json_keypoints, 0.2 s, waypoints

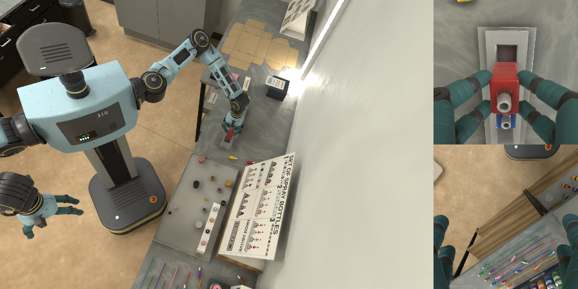R 358 -201 399, 0 0 -100, 0 100 0, 112, tips 19 -66 131, 19 66 131, -19 66 131, -19 -66 131. L 192 584 96, 0 0 -100, -76 -64 0, 24, tips 19 19 131, 19 -22 131, -19 -21 131, -19 19 131. Base. Camera 711 15 1198, -37 35 -86, 51 85 13
{"right": {"points": [357.8, -201.4, 518.8, 357.7, -267.3, 398.8, 357.5, -135.6, 398.8], "thumb": [18.6, -65.8, 131.2], "index": [18.6, 65.7, 131.2], "middle": [-18.6, 65.7, 131.2], "ring": [-18.6, -65.7, 131.2]}, "left": {"points": [191.8, 584.1, 216.2, 175.6, 569.5, 96.2, 209.2, 597.8, 96.3], "thumb": [18.7, 18.6, 131.0], "index": [18.6, -21.5, 131.4], "middle": [-18.6, -20.8, 131.0], "ring": [-18.6, 19.4, 130.6]}, "base": [0.0, 0.0, 0.000]}

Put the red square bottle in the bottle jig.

{"right": {"points": [357.5, -201.4, 518.9, 357.5, -267.2, 398.8, 357.2, -135.5, 398.9]}, "left": {"points": [191.7, 582.9, 216.4, 181.2, 573.1, 96.3, 203.4, 591.8, 96.4], "thumb": [18.6, 1.8, 124.6], "index": [18.6, 4.7, 120.5], "middle": [-18.6, 4.1, 120.5], "ring": [-18.6, -4.1, 120.4]}}
